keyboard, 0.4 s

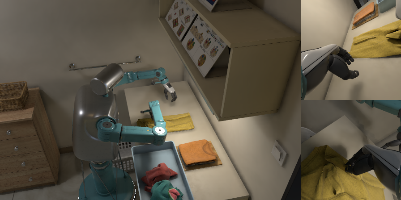R -24 1324 1551, 0 100 0, 0 0 100, 0, tips 14 37 125, 20 51 126, 3 49 126. L 111 1272 1706, 1 100 0, -77 1 64, 34, tips 15 -22 124, 21 -71 125, 4 -71 125. Base. Camera 1378, -2 60 80, 100 3 0

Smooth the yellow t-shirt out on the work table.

R> d2 f10 s3 L> a30 r9 w18 q4 middle 0 -1 0
